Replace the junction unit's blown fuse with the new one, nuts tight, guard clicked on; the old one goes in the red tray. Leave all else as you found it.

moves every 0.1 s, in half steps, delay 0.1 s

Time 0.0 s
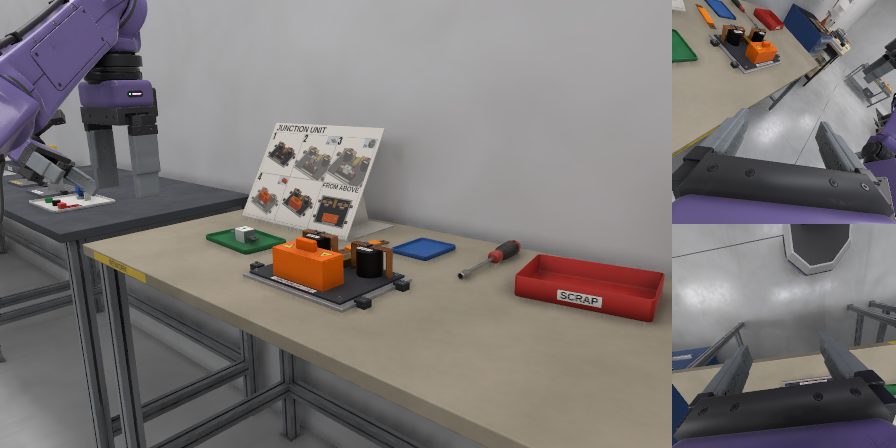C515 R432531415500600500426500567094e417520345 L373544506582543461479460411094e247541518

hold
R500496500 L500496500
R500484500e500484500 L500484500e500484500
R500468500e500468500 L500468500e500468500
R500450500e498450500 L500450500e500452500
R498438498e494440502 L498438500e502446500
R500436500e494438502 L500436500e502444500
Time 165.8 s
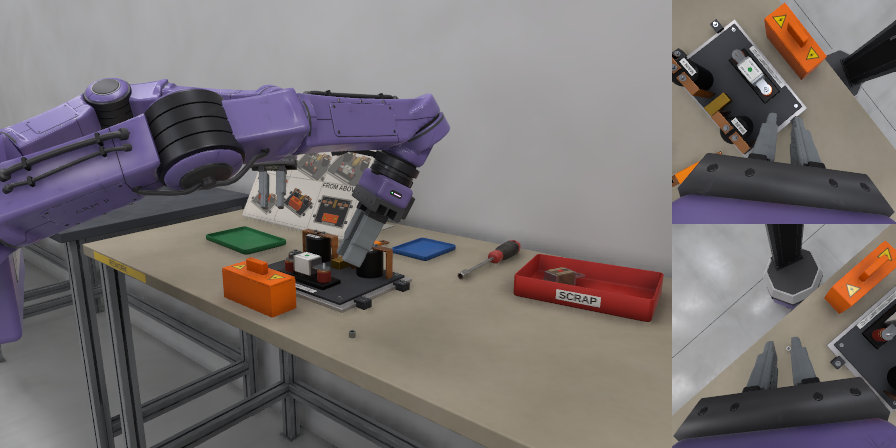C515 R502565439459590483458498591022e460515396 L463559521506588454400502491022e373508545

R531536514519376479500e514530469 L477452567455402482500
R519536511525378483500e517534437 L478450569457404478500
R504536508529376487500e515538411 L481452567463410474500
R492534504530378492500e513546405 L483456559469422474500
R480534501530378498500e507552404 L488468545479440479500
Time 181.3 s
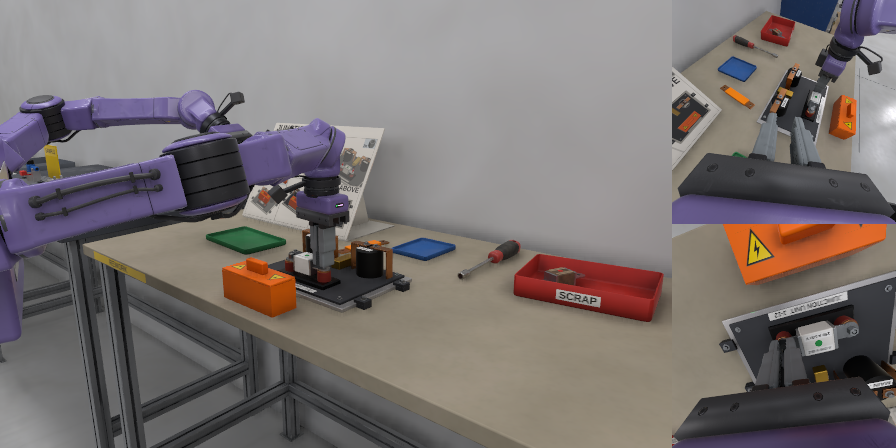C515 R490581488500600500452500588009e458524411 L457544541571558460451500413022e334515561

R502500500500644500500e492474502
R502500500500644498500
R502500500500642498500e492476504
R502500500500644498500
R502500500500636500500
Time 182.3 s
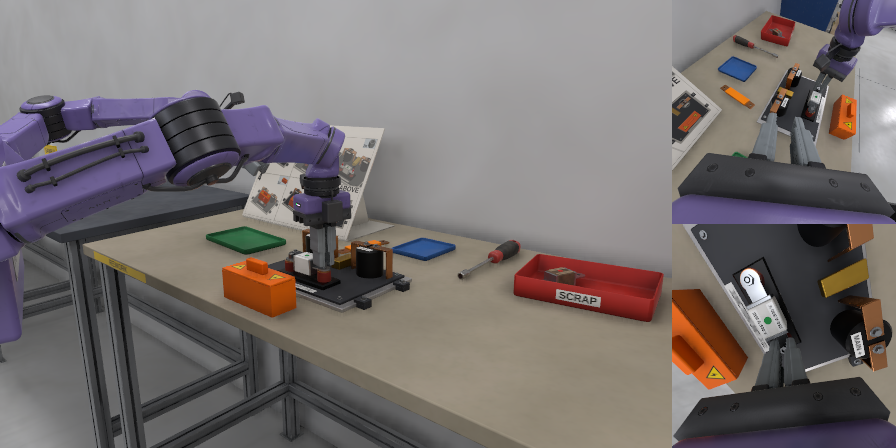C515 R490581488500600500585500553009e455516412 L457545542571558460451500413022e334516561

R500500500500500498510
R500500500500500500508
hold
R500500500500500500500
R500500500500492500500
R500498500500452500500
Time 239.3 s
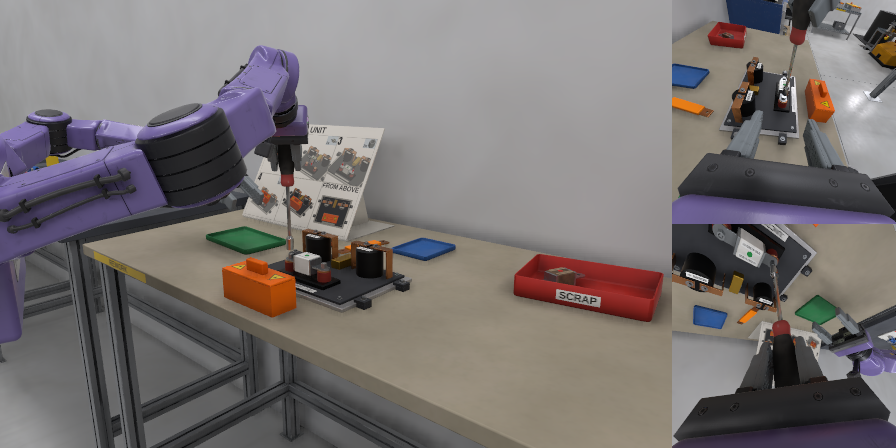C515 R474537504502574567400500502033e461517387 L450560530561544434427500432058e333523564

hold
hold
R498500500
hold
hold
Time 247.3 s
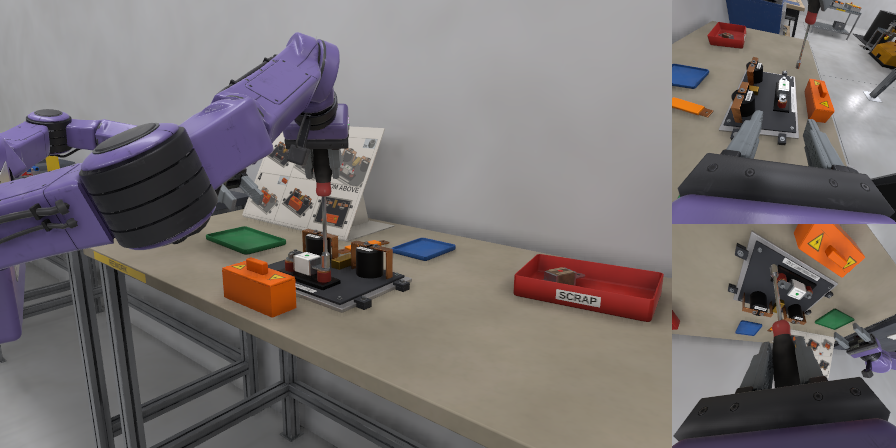C515 R492535472505574567400500508033e458520361 L450560530561544434427500432058e333523564

R500498508500498500500
R497498522
R496500542
R493502558500498500500
R493502566502496500500
R493504564
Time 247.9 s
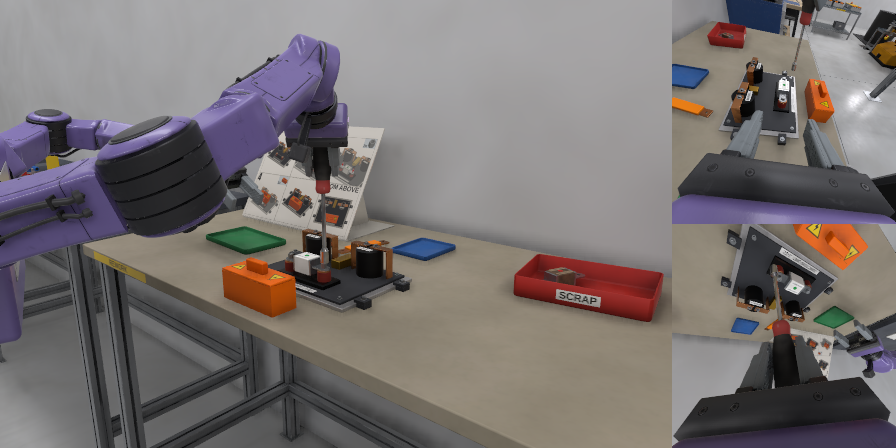C515 R491536481504575566400500506033e460518369 L450560530561544434427500432058e333523564

R496508548502496498500e508506540
R498512530
R499512512
R500510504
hold
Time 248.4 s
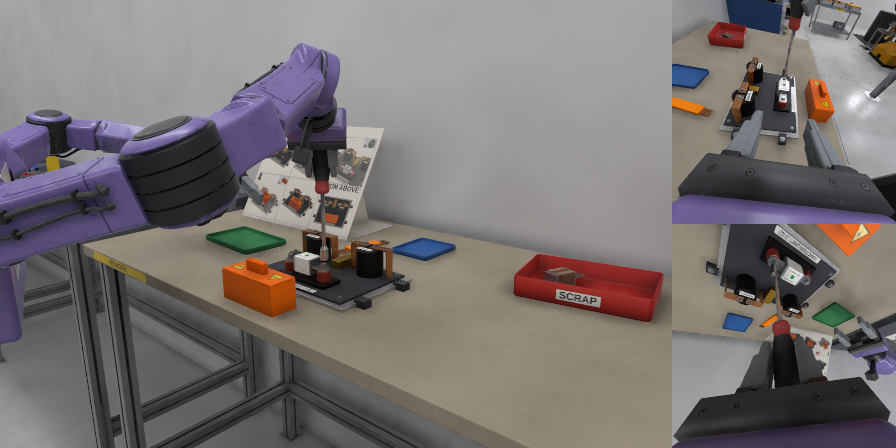C515 R491538488503574567400500504033e461519375 L450560530561544434427500432058e333523564

hold
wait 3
R498500498
R496502498
R496504498
R498506498
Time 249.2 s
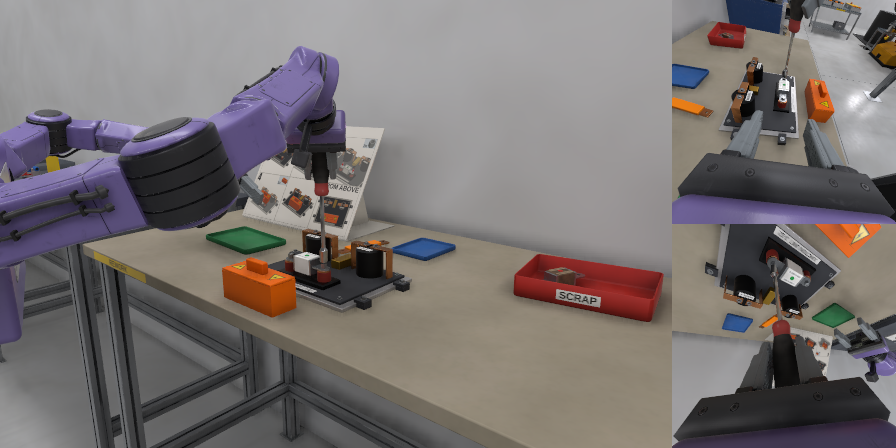C515 R490539488503574567400501504033e461519374 L450560530561544434427500432058e333523564

R500506498
R500506500
hold
hold
hold
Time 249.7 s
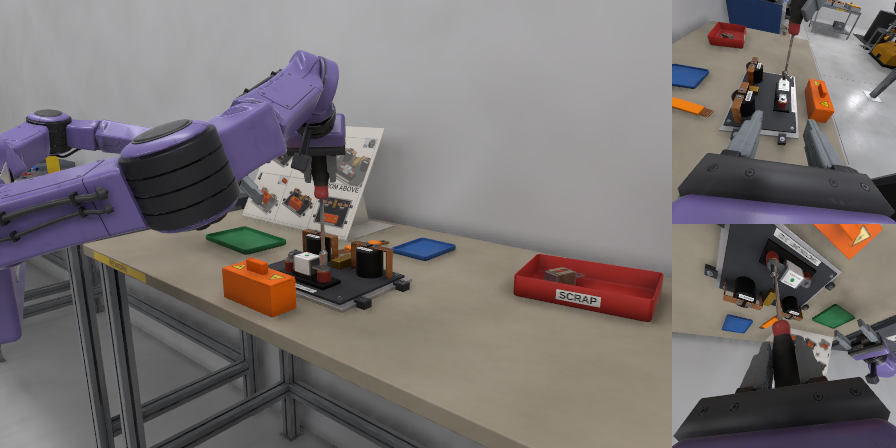C515 R490540488503574567400501504033e461520374 L450560530561544434427500432058e333523564

hold
R500502498500504502500
R500504498500508502500
R500504500500518502500
R498502500500528500500
R498500500500536500500
R498500500500542500500
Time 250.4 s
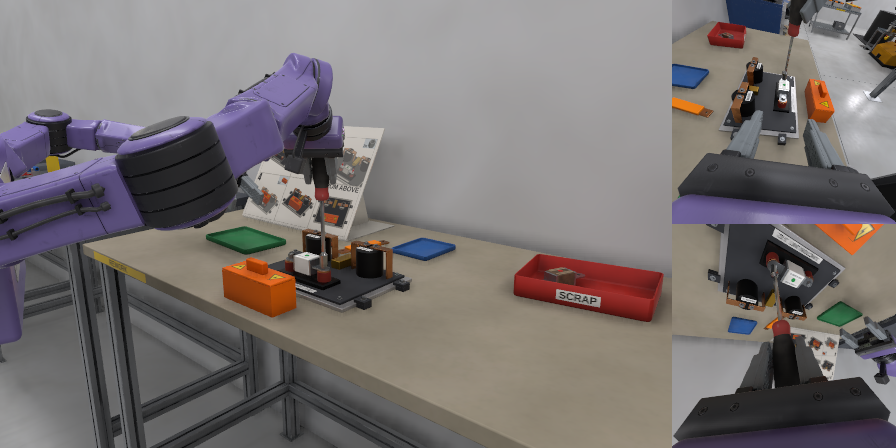C515 R490541488511574567401500516033e460517372 L450560530561544434427500432058e333523564

R500500500500544502500e492474500
R500500500500544502500
R500500500500544502500
R500500500500544502500
R498500500500546502500
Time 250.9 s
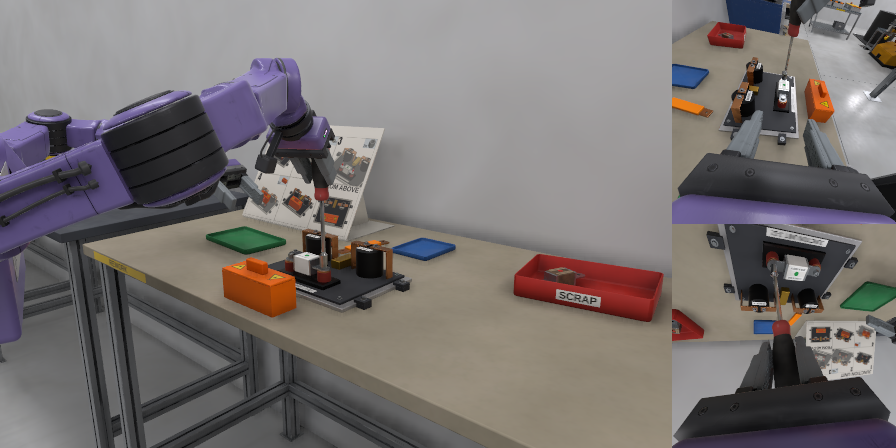C515 R491541488531574560411500546033e458511373 L450560530561544434427500432058e333523564

R498500500500546502500e489466525
R498500500498540502500
R498500500500532502500
hold
hold
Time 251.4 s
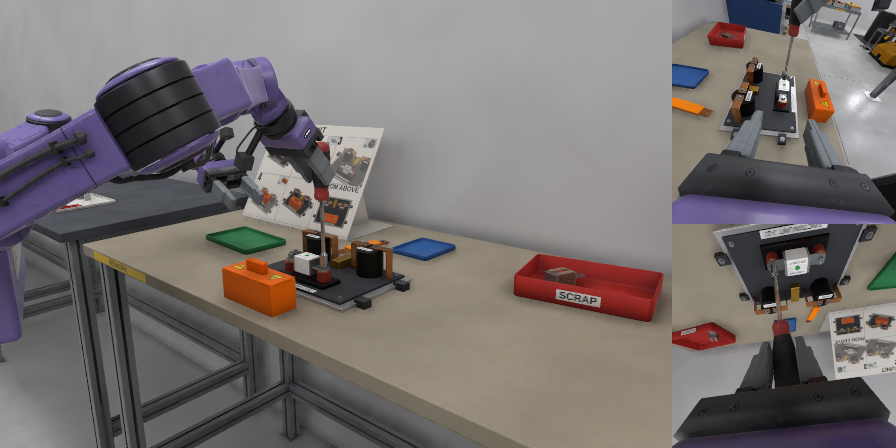C515 R490541488546574549427500568033e456505378 L450560530561544434427500432058e333523564

hold
R500500500500504502500
hold
hold
R498500498500502500500 L501490510502496500500
R498498498500500500500 L507478524502492502500
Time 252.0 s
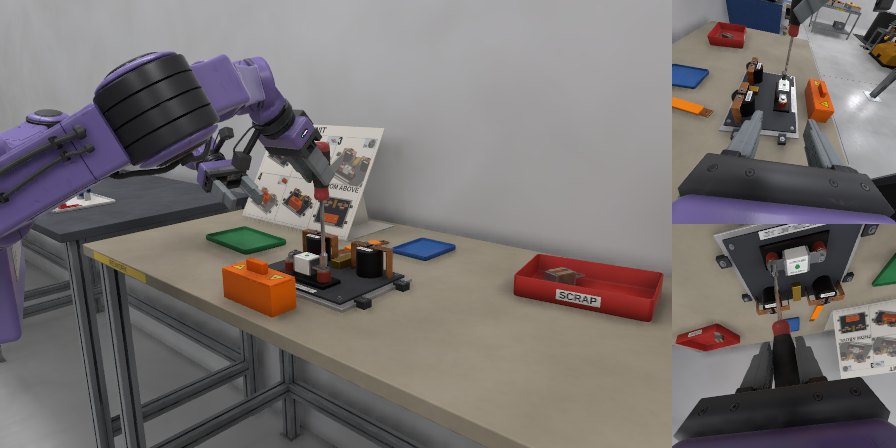C515 R490541488547574548428500570033e456505378 L450560530561544434427500432058e333523564

R500494500500496500500 L514456547506486504500
R498486500500494502500 L519436567506480508500
R496472502498496502500 L524416585509474510500
R488458503496504504500 L525406597509470512500
R467454512489518513500 L523406595509470510500
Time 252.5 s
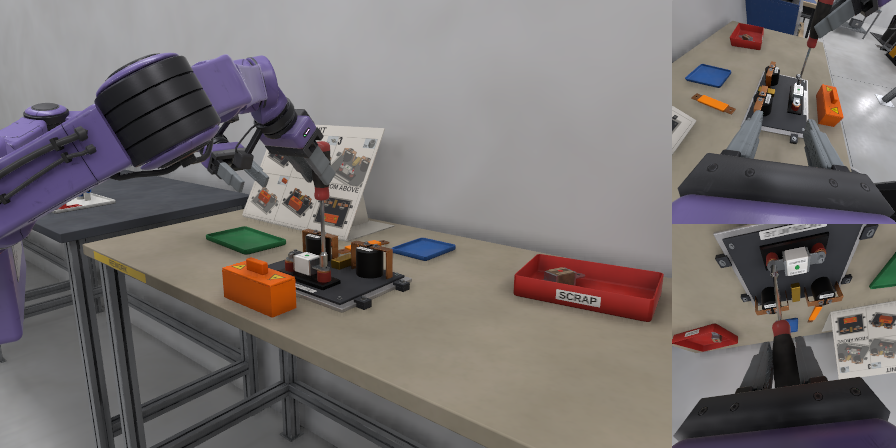C515 R491538488545575549426500568033e455503378 L454548543567550445436500423058e334516562

R449468523481534525500 L522416589507474510500
R422486540472554541500e452440626 L521436569506480508500
R401500551465568550500e434450657 L516456549506486506500
R381510560467576560500e425472668 L507478526
R371516564473578567500e422498662 L501490510502496500500
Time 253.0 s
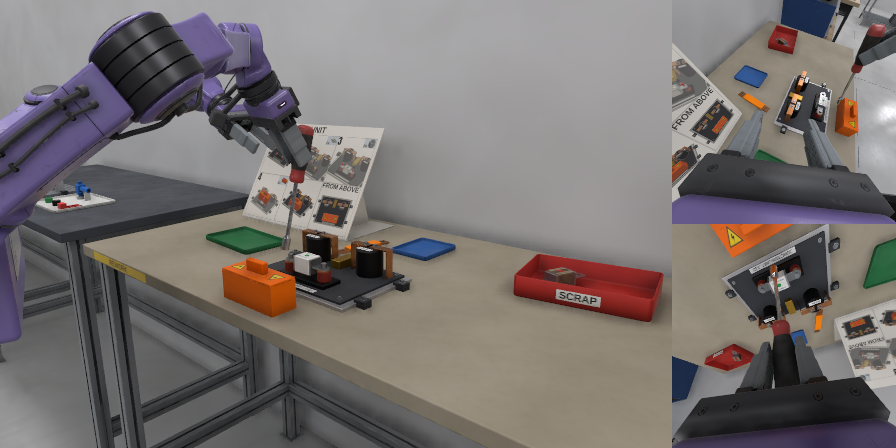C515 R476534495534592520454498589033e445492405 L458533559571557459450500414058e338509559

R367526565482580571500e435522639
R366536567490580572500e452540610 L500500498
R372550570500578572500e478546573
R378564572507576568500e502546538
R388578572515570565500
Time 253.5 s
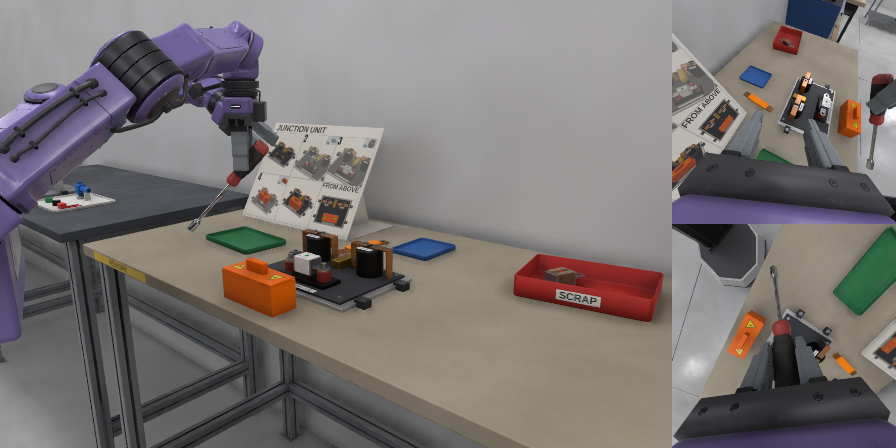C515 R447541510487599504513498599033e435499428 L458532560571557460451500413058e338509559

R398588571519566559500
R413600566523558551500
R425608558524552543500
R440616547522542535500e543546480
R454616536521534529500e541554486
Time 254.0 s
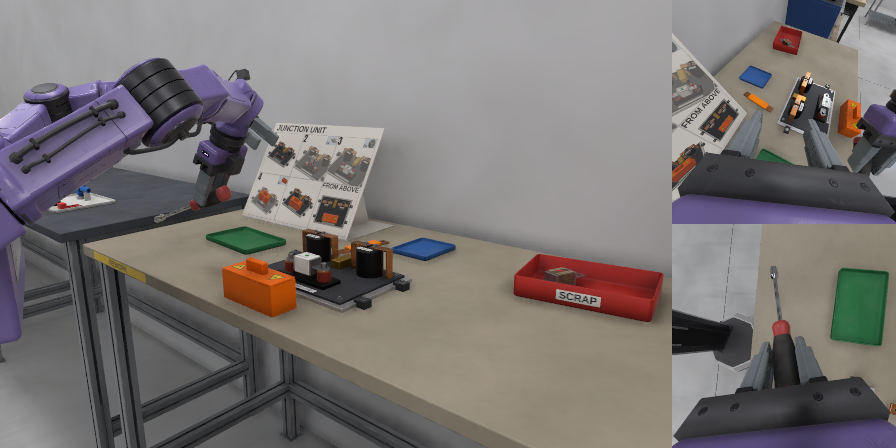C515 R425564526455583533559500581033e443507425 L458532559571557460451500413058e338509559

R469610522519522523500e539562488
R481602513517514519500e534568492
R492588506515506513500
R498572502511502511500
R500550500
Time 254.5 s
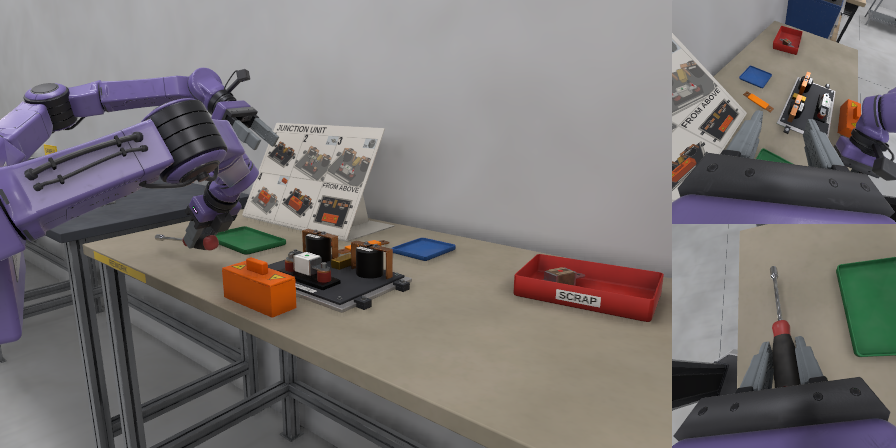C515 R421584530449573546568500574033e450521424 L458532559571557460451500413058e338509559

R500534500
R500520500
R498512498502500500500
R500506498
hold
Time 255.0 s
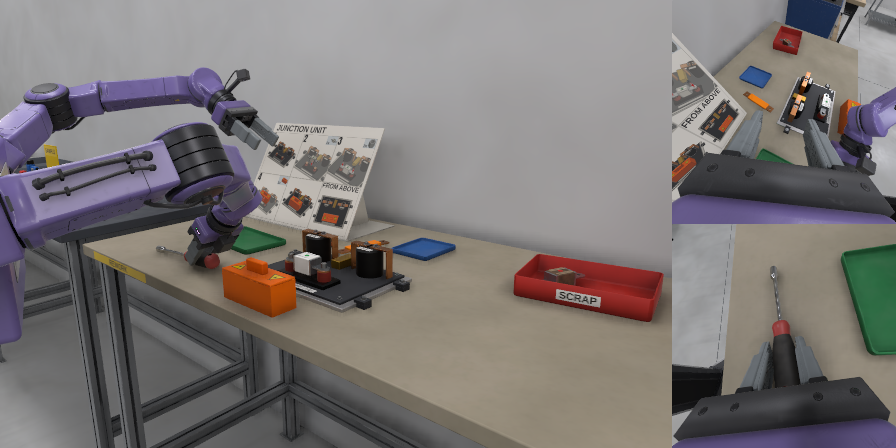C515 R421590530448570548568500574033e451524423 L458532559572557460451500413058e338509559

hold
hold
R500500500498500498525 L500500500500500500504
hold
hold
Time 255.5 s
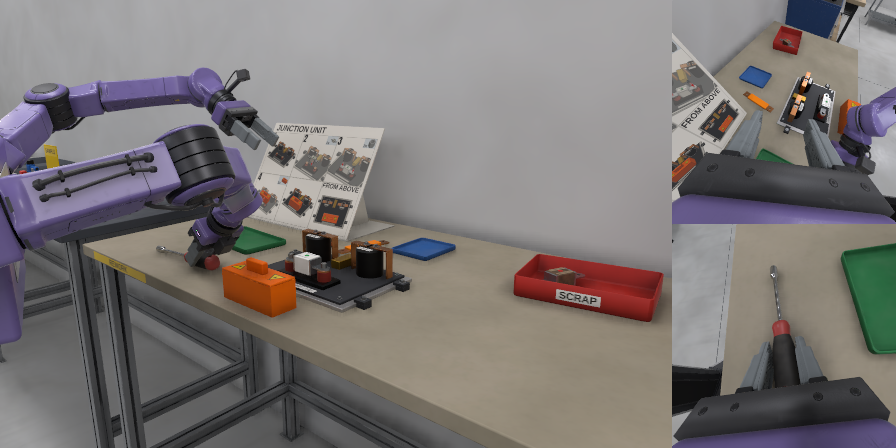C515 R421590529448570548568500574053e450524424 L458532559571557460451500413062e338509559

hold
R500498500
R500490498
R502478496
R508458492
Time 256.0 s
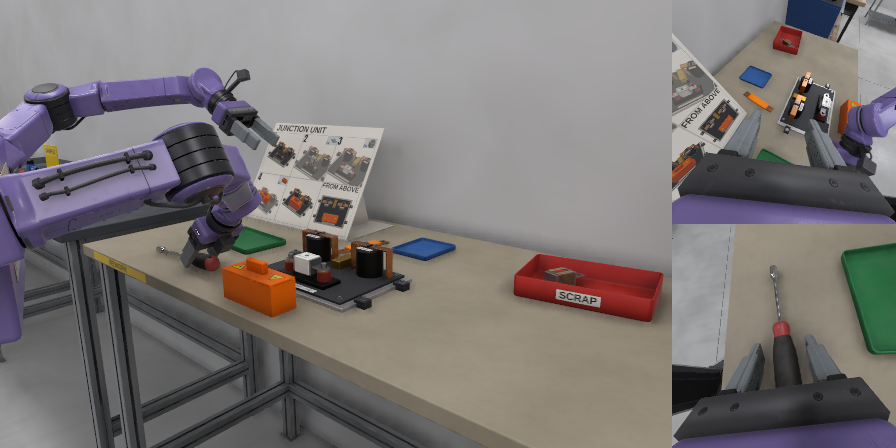C515 R421588529448571548568500574058e450523423 L458532559571557460451500413062e338509559

R517442487500502500500
R535432474502506502500
R558430459502512502500e525464437 L500500496
R585438442504520504500 L501504484
R606448429504526504500 L500512466500502500500
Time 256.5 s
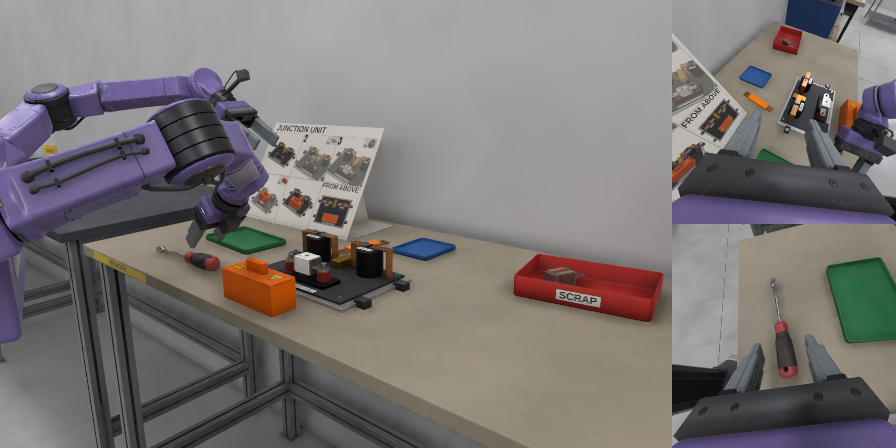C515 R430575523451570552572500569058e454515413 L458532559572557460451500413062e338509559

R620458420504532504500 L497524436500506502500
R626462416504532504500e524482391 L495534410500510502500
R628462414504534502500e518488391 L494544384500512500500
R631462412504534502500 L495550368500512500500
R633462413504534502500 L495554360500514500500
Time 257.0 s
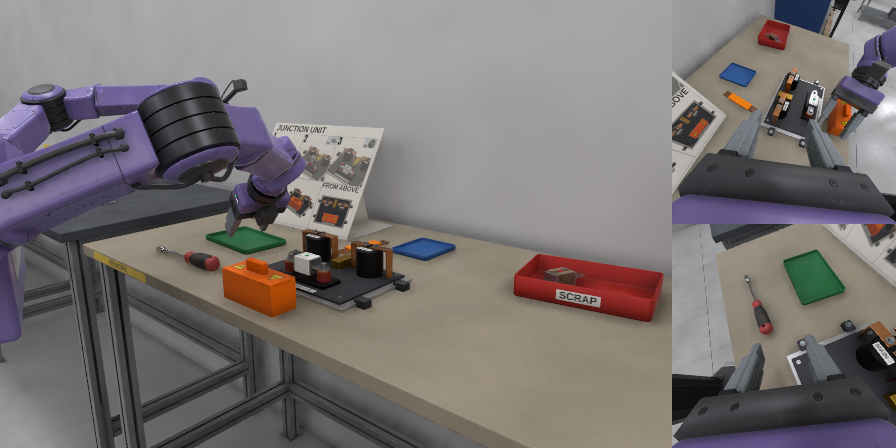C515 R457566505464566565587499549058e459511389 L457540539568558455445500416062e336510560

R633464413504532504500 L493554357500514500500e512488495
R633464413504532502500 L491554357500514500500
R632462415506534502500 L491554357500514500500
R631460412506534500500e491504431 L491554357500514502500
R631462412506534502500e491508439 L493554359500514500500
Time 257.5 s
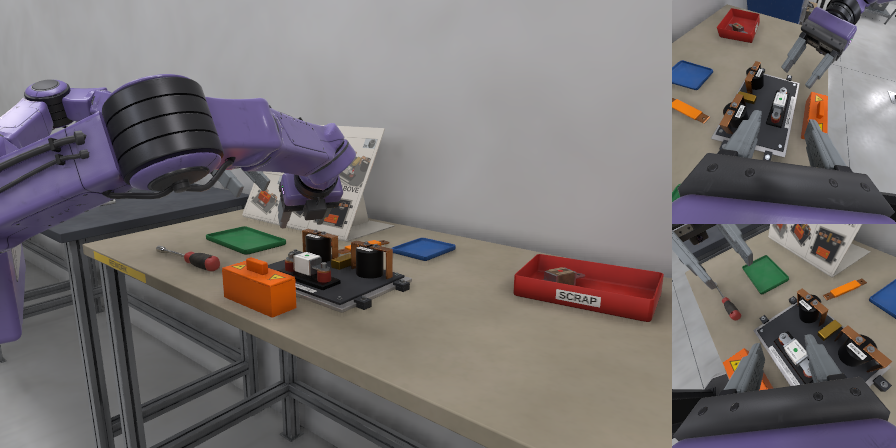C515 R486558486480563575597500525058e458510371 L456552508563558449437500422062e341507558

R631464412504534500500e493510450 L495550368500514500500
R633464413504534500500 L494546382500512500500
R633462413506534500500 L495534410500510500500
R630462414506534500500 L495524440
R620464420506532500500 L498512470
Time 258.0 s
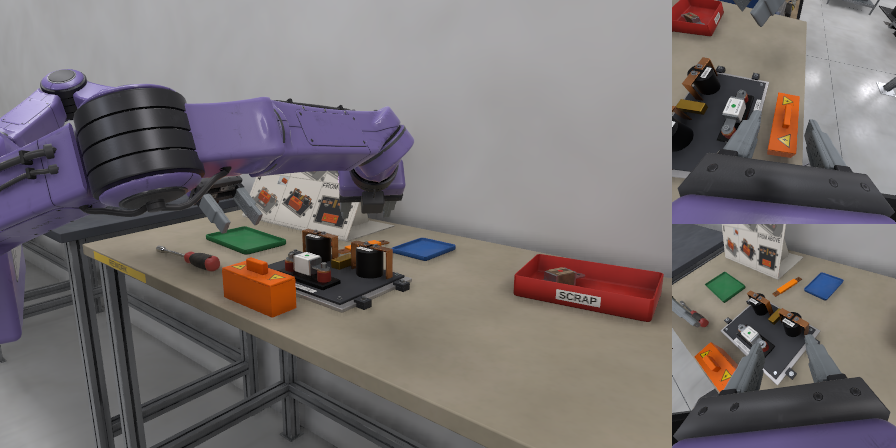C515 R515550466500559581600500500058e456512362 L454561484559558444431500428062e352502553

R608468427504528498500 L499506488
R583476444502522498500
R556484463502516498500e502508498
R529492481
hold
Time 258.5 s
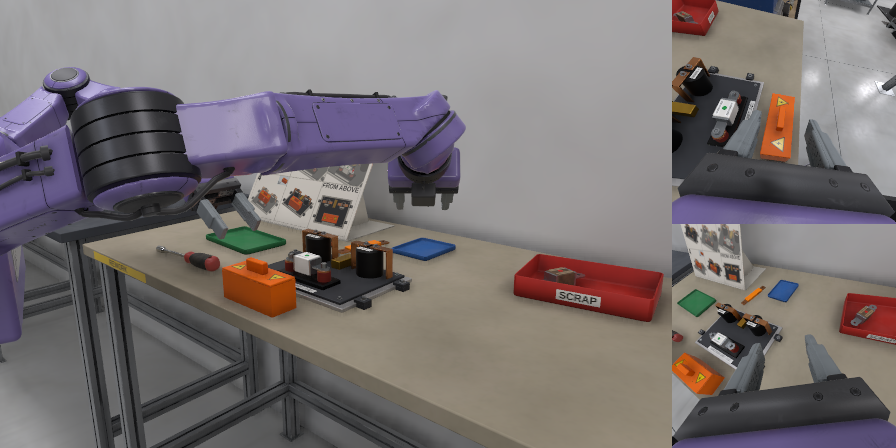C515 R532545454513557581599500484058e456513362 L454562482559558444431500428062e353502553

hold
hold
hold
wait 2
R498500502
hold
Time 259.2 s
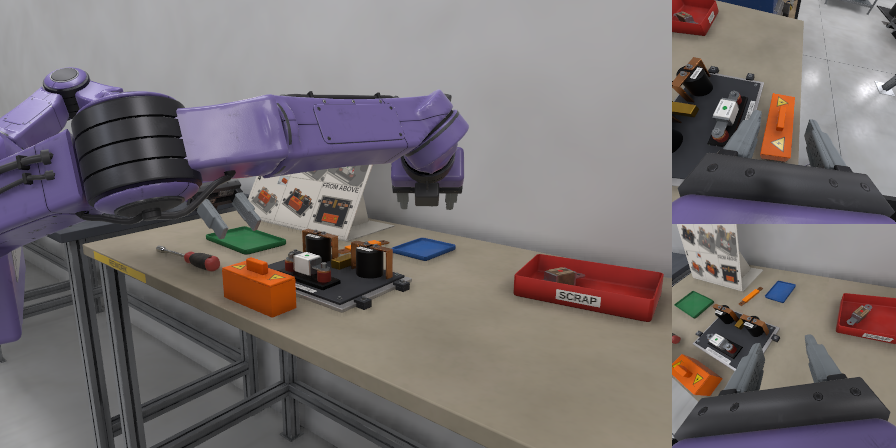C515 R532545454513557581599500484058e456513362 L454562482559558444431500428062e353502553

hold
R500498500
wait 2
L508506492500500500474
L517516485
L529530471
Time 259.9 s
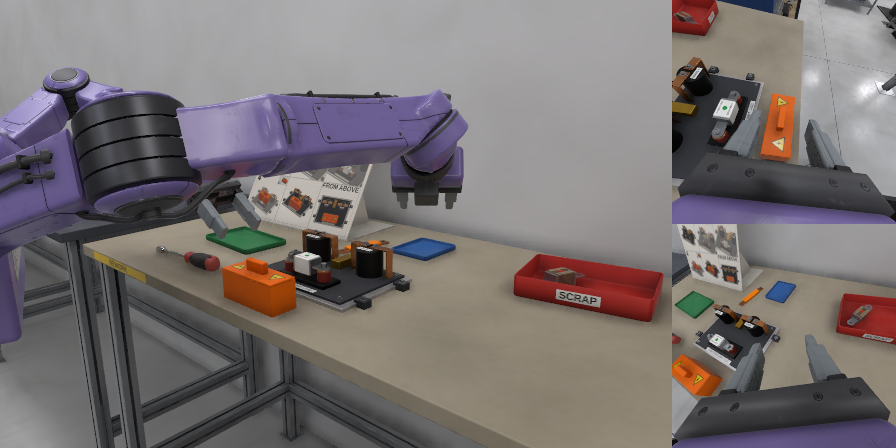C515 R532544455513557581599500484058e456513362 L455562482559558444431500428047e355502552

L538542464
L536544466
L527542475500502500500
L513536489
L504532496500500500500
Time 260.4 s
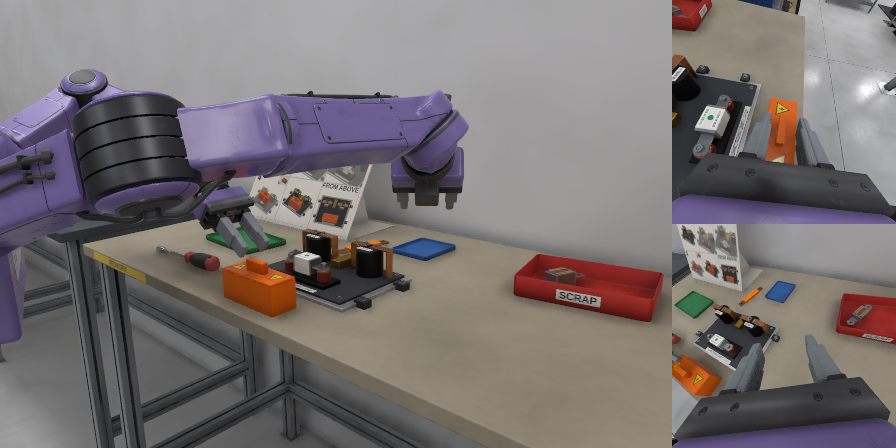C515 R532545454513557581599500484058e456513362 L462571475558559443430500429036e366505548

L498526500
L500518500
hold
hold
hold
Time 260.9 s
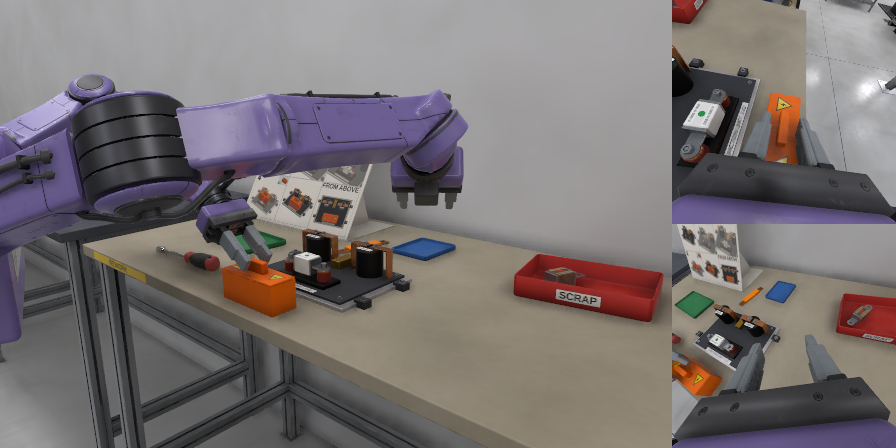C515 R532545454513557581599500484058e456513362 L462576475558559443430500428036e368506548

hold
L498500500500500500464
hold
L500500500
hold
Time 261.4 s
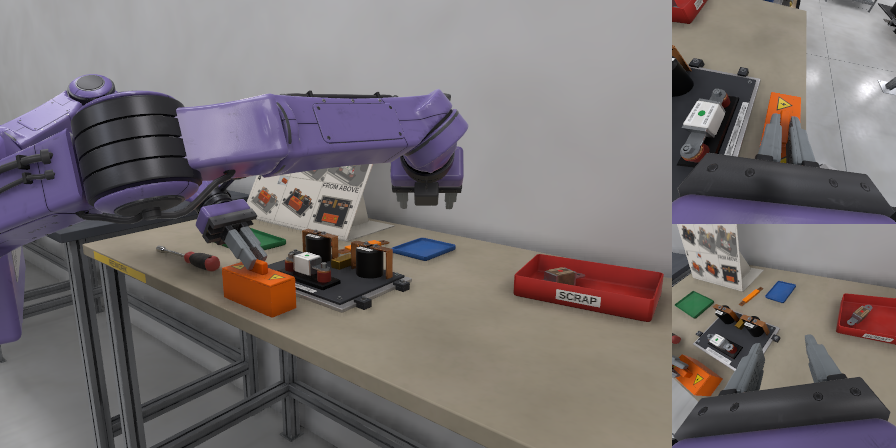C515 R532545454513557581599500484058e456513362 L462576475558558443430500428013e368506548

L500498500
L500494500
L500482500
L500464500
L504440504e482476497
L511418511e478474497
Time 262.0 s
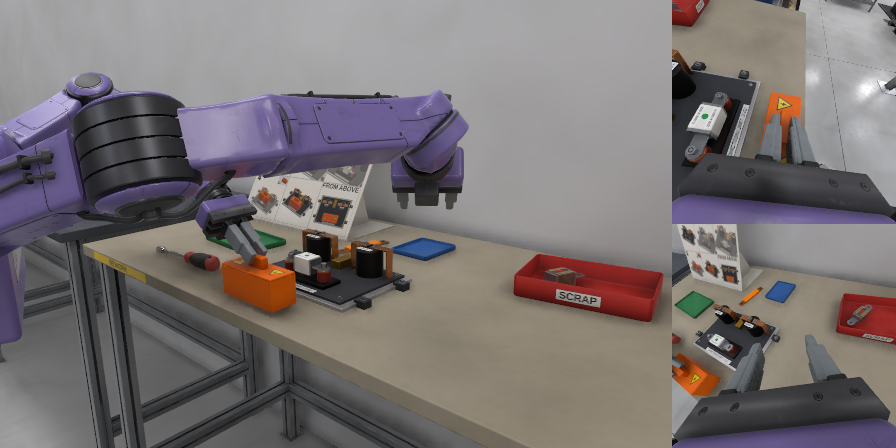C515 R532545454513557581599500484058e456513362 L462569476558559443430500428013e366504548

L525408523e480482501
L540408538e488496503
L555424553
L567448563
L571478566
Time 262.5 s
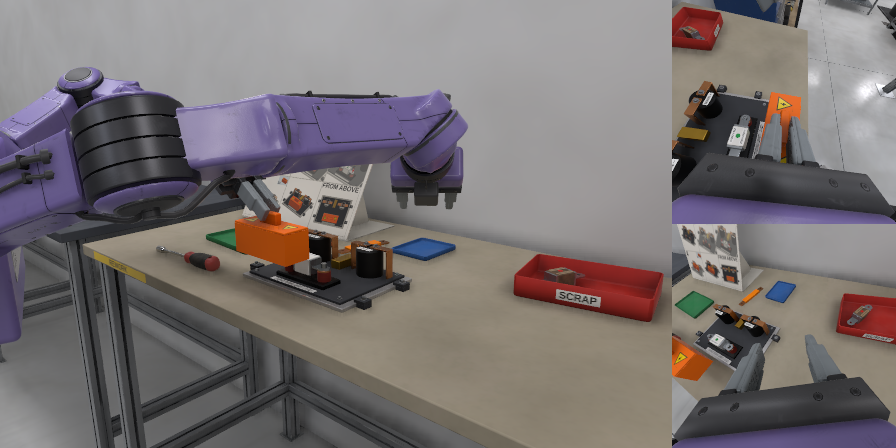C515 R532545454513557581599500484058e456513362 L471553484558559443430500429013e365503549

L567504563
L555518553
L538522538
L523518521
L509510510
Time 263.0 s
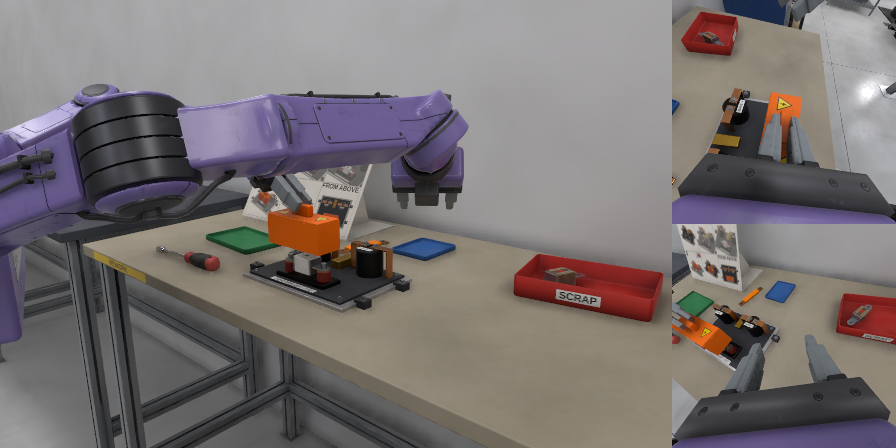C515 R532545455513557581599500484058e456513362 L483556495558559443430500429013e371511549

hold
hold
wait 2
L500504500
L500510500
L500524500
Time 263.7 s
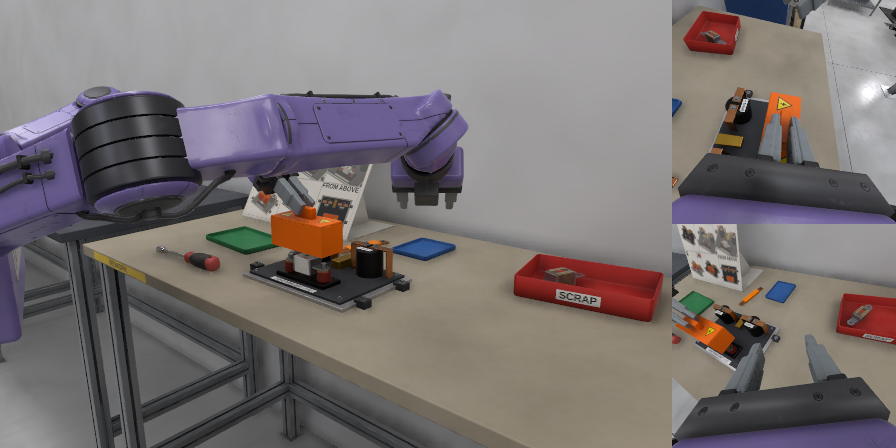C515 R532545454513557581599500484058e456513362 L483557495558559443430500428013e371512549

L500536500
L498548500e506516502
L498554500
L498550500
L500544500
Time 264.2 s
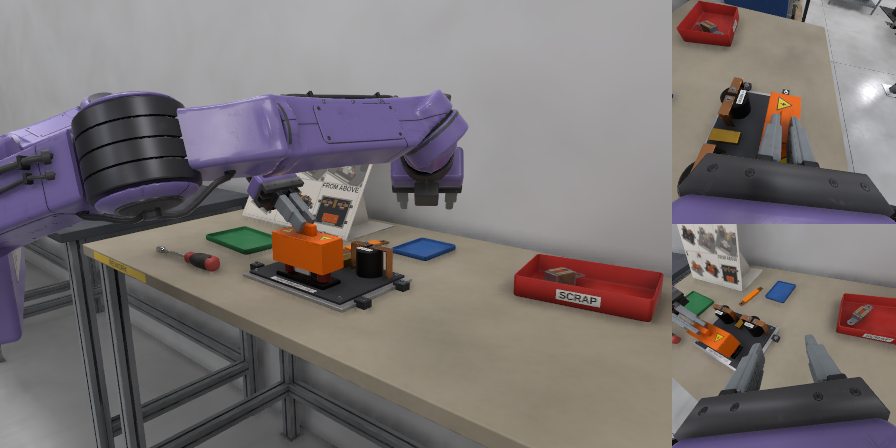C515 R532545454513557581599500484058e456513362 L483567495558559443430500428013e373516550

L500534500
L500528500
L498522500
L498520500
L500520500
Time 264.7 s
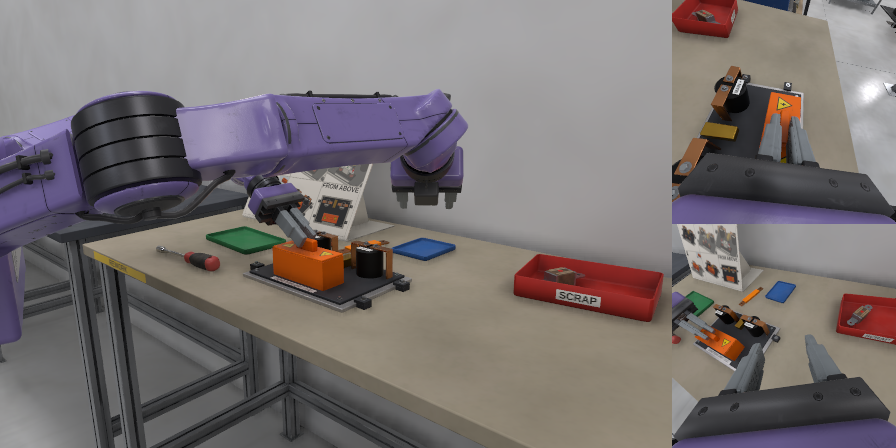C515 R532544454513557581599499484058e456513362 L483572495559558443430500428013e373519550

L500522500
hold
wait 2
L500516500
L500512500
L500504500
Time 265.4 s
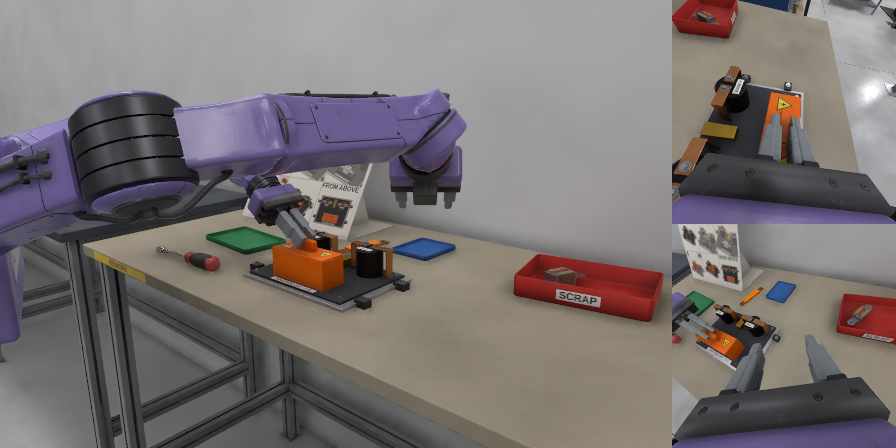C515 R532544454513557581599499484058e456513362 L483572495559558443430500428013e373520550

L500498500
L500494500
L500490500
hold
L500488500
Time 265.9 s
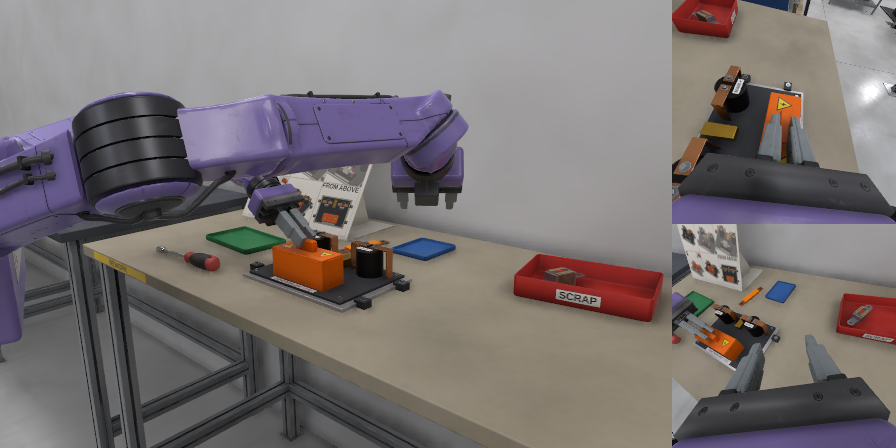C515 R532545455513557581599500484058e456513362 L483572495558558443430500428013e373519551

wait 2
L500490500502500500540
L500490500502500500540
L500490500502500500540
L498500498500500502515
hold
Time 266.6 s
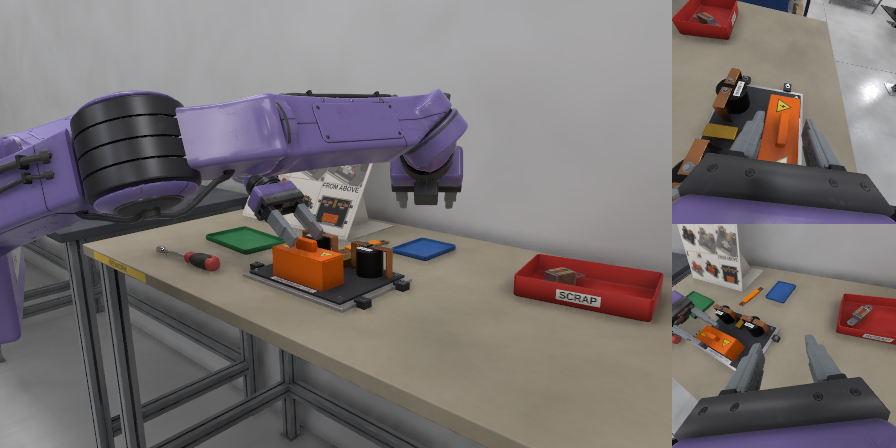C515 R532544454513557581599500484058e456513362 L483571495558558444430500428058e373518550

hold
L498496502
L496486504
L490472509
L479460517
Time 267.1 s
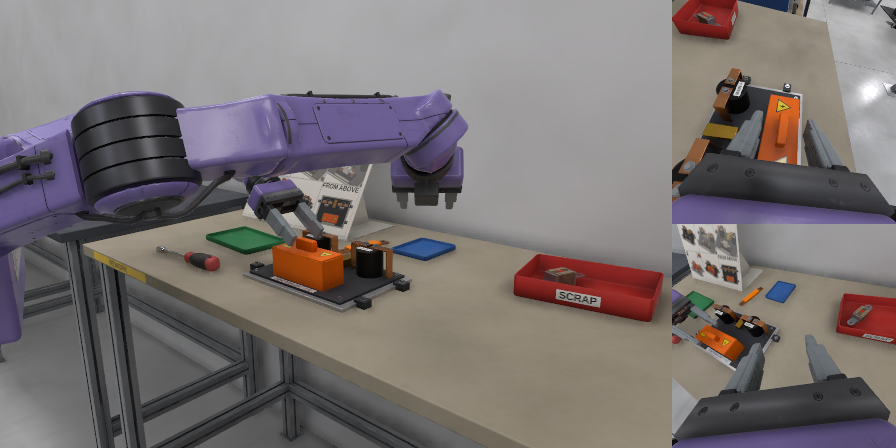C515 R532545454513557581599500484058e456513362 L482568496558558443430500428058e372518551

L461456528
L438458543502500500500e433470527
L415472558502500502500
L394486569502500502500
L382500576502500504500
